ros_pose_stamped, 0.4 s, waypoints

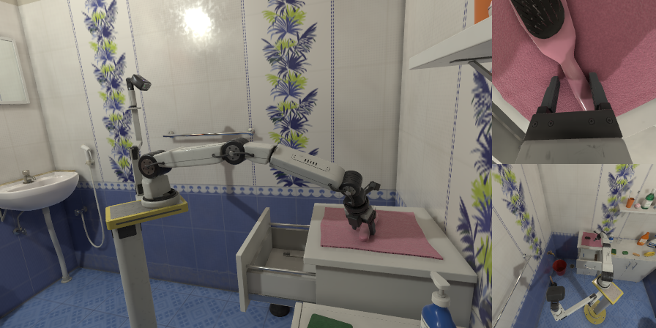R 634 -448 220, 45 13 -88, 27 -96 -1, 46. Camera -26 -993 625, 43 88 -22, 89 -46 -7
pose: {position: {x: 0.6343, y: -0.4475, z: 0.2197}, orientation: {x: -0.962, y: -0.130, z: -0.237, w: 0.037}}
gripper: {position: 0.0463}

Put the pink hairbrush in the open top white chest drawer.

pose: {position: {x: 0.6304, y: -0.4286, z: 0.2197}, orientation: {x: -0.967, y: -0.193, z: -0.162, w: 0.033}}
